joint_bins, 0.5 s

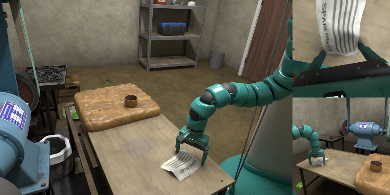R joints 63 -7 10 31 19 -34 -41, 206 -406 13, 0 0 -100, -18 -98 0, 105. Torso joints 512. Camera 852 -350 598, -82 -35 -46, -41 91 5

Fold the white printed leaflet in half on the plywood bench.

128 128 128 128 127 128 129 230 128
